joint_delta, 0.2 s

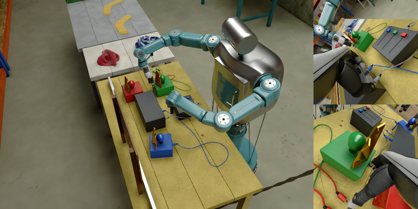R joints 73 68 -72 71 107 -87 -79, 436 -471 877, -20 -22 -96, 13 96 -24, 71, tips 15 -12 123, 14 104 124, 6 44 74. L joints 81 7 -71 75 92 -71 -47, 485 -85 946, 8 -3 -100, 29 96 0, 11, tips 18 -28 106, 18 -66 107, 6 -44 74. Torso joints 281. Base. Camera 1018 932 2159, -28 -64 -71, -89 45 -6

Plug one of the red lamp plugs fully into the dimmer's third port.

R484535503555509514516501t500500500i500501500m500500500 L500502500505499500503501t499500500i500500500m500500500 B500500500
